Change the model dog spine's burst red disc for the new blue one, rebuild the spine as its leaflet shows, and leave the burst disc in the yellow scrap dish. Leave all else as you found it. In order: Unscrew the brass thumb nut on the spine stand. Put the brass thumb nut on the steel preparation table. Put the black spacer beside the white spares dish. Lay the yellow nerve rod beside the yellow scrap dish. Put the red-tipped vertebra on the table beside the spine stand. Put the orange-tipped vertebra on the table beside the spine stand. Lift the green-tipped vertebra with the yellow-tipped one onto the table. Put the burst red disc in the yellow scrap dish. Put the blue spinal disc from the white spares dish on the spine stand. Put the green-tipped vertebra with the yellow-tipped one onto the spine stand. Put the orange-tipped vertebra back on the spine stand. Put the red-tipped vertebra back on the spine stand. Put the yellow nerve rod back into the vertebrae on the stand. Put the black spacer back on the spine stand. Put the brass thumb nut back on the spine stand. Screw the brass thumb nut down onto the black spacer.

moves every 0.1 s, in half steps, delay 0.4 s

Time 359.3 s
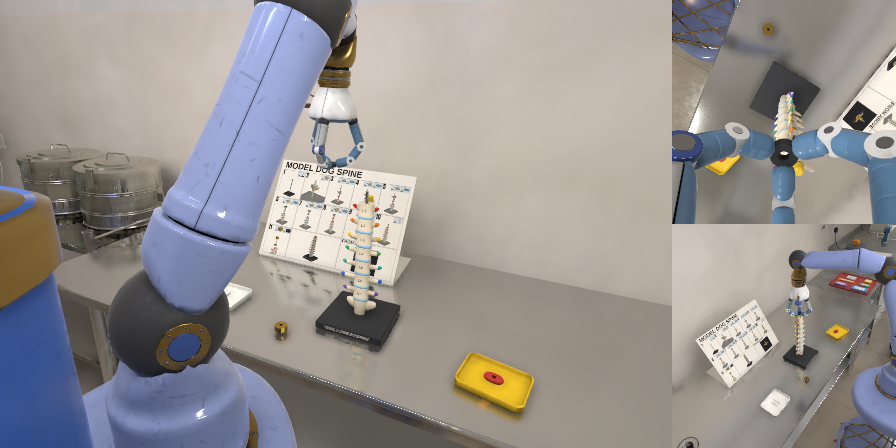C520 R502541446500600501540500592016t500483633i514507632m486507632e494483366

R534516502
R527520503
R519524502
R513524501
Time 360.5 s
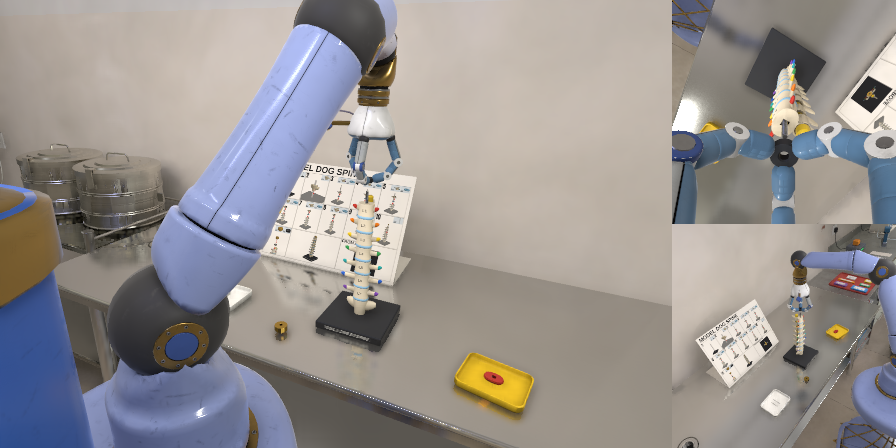C520 R519549448500600500540500592016t500483633i514507632m486507632e503488369

hold
hold
R500502500
R500504500t500503498m502499499
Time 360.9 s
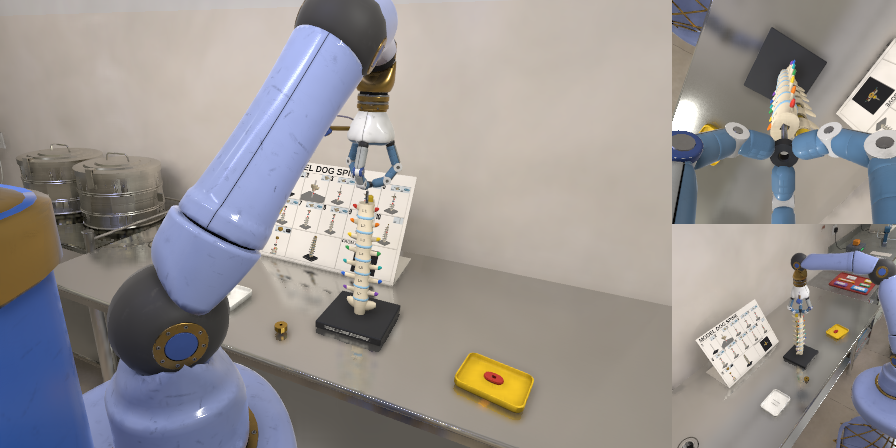C520 R519551448500600500540500592016t500483633i514507632m486507632e503488369

R500506500
R500506500
R502506501
R502506501
R500506500
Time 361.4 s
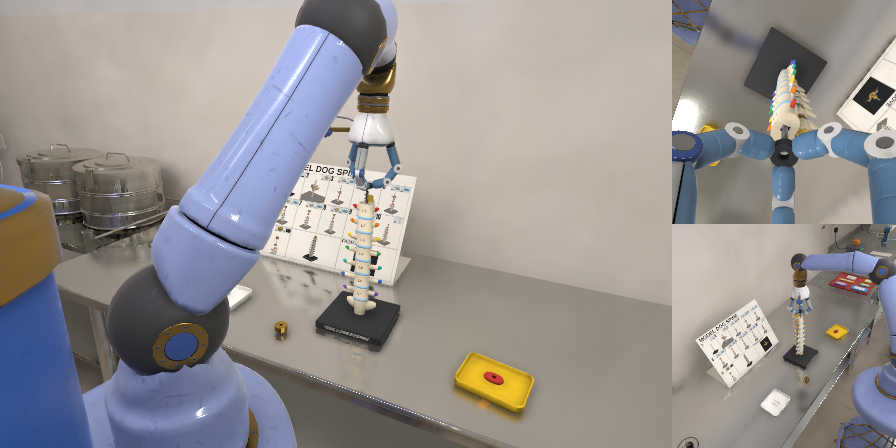C520 R519552448500600500540500592016t500484632i514508632m486507632e503488369

R498506499
R498506499
R500506500
R500506500
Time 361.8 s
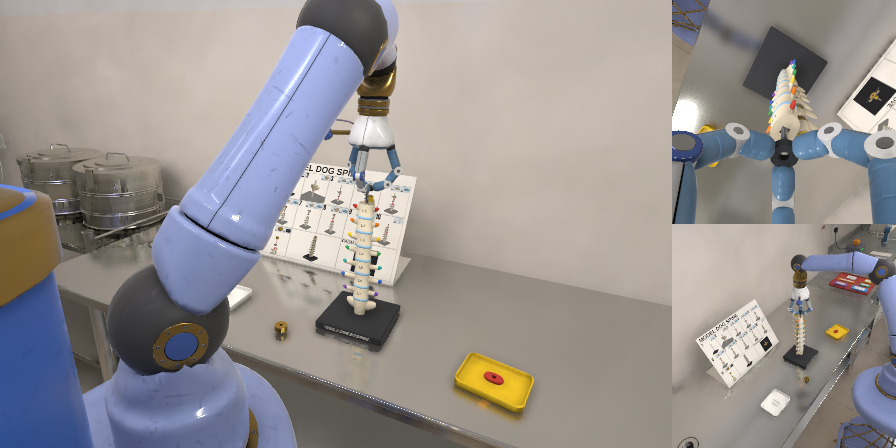C520 R519553448500600500540500592016t500484632i514508632m486507632e503489369

R500506500
R500506500
R500506500
R500506500
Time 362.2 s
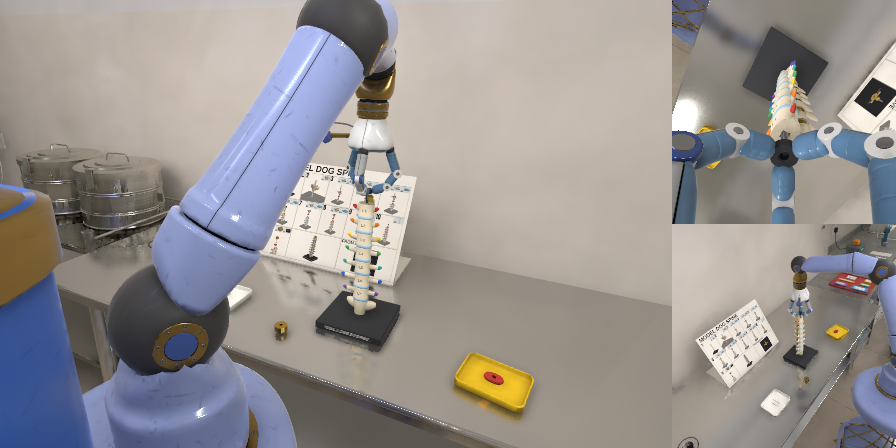C520 R519555448500600500540500592016t500484632i514508632m486507632e503489369

R500506500
R500506500
R501504498
R501502498
